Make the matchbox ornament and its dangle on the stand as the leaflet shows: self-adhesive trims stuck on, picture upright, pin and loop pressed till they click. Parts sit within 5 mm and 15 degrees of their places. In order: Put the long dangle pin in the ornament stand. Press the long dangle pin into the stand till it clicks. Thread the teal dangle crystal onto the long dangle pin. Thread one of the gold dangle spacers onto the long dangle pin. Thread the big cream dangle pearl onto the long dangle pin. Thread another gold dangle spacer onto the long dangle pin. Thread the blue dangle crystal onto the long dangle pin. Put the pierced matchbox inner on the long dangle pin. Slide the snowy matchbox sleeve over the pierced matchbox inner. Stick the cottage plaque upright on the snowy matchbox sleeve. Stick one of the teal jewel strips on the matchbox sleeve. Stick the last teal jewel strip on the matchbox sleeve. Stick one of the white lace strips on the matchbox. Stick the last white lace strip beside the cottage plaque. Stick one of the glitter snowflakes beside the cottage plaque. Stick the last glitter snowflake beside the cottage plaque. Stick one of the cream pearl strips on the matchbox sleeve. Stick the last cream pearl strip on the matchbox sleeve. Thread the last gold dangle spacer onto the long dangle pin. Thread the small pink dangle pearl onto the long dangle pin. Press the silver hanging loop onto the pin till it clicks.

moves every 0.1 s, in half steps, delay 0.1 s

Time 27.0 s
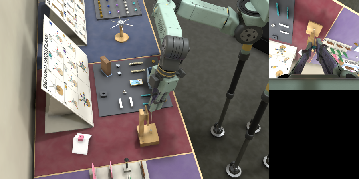C549 R515730429472595484550500413013e530690529

R502534501484500524500
R502550501489500517500
R500570500495500509500
R502584501
R500592500
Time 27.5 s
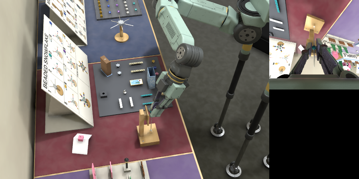C549 R516743429457587475550500413013e529695534

R500590500
R500576500
R500558500
R502538501
R502518501499500502508
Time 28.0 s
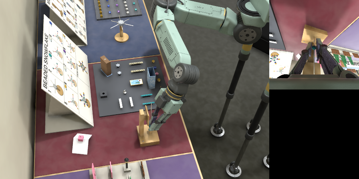C549 R516763429457587475550500413013e527703533

hold
R500502500
hold
hold
hold
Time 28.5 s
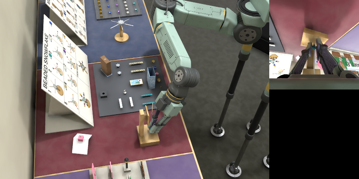C549 R516764429456586475550500413018e527703533

hold
hold
R512498507
R524496516501500498500
R537494533502502494500
R541496550504508489506
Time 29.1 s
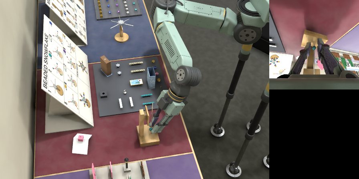C549 R519764432457587475550500413021e527702536

R535500565507514481500
R525504569510518474500e506508545
R518506575511520470500e508514548
R518506575511520470496
R518508577511520470500
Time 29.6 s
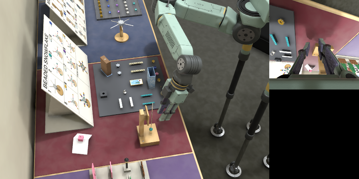C549 R527764449472595487537498407027e529703548

R516508577511520470500
R515508574511520470500
R513506567511518472500
R511504549509514478500
R507502533506510485500
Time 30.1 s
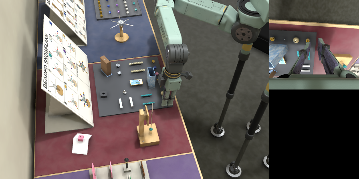C549 R531765468495600498520499402023e533706560

R503502516
hold
hold
R500500500
hold
hold
